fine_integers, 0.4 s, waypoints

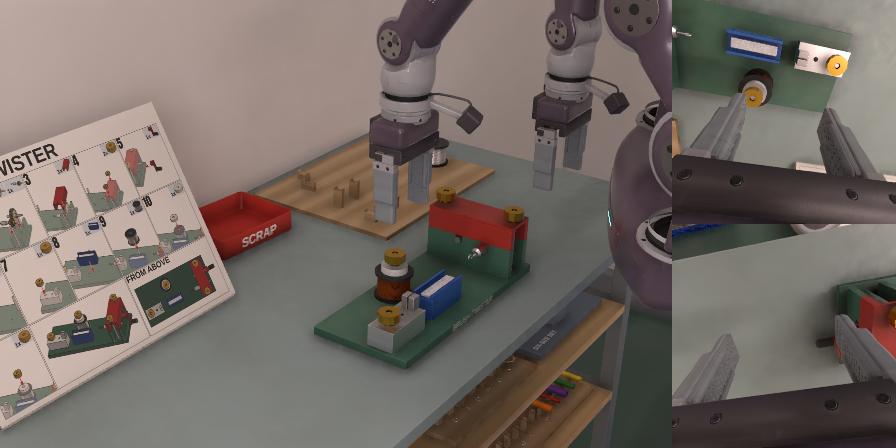R 224 -312 139, 0 0 -100, 37 93 0, 94. L 417 -30 184, -1 1 -100, 37 93 0, 70. Base. Camera 194 1313 790, 21 -88 -43, -97 -23 2
22439,-31223,13909,-5945,-30825,-33,9400,41719,-3037,18351,-5905,-30789,-89,7008,0,0,0

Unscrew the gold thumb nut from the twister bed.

22421,-31214,13884,-5946,-30825,-31,9400,43562,-8046,10291,-9836,-29858,17,4636,-2,-4,3
